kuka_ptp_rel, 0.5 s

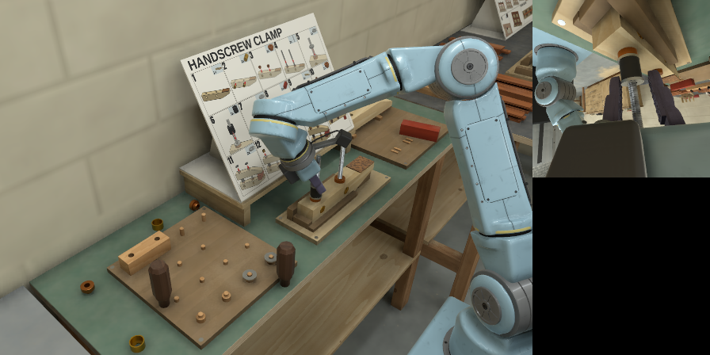R joints 29 31 67 102 -79 121 -53, 450 52 95, -25 -44 -86, 86 -50 1, 31. Torso joints 300. Base. Camera 15 723 665, 54 -62 -57, -76 -65 0

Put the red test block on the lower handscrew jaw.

PTP_REL {A1 -0.15, A2 -1.37, A3 -0.32, A4 -0.93, A5 0.22, A6 1.31, A7 -1.94}
GRIP(36.9)
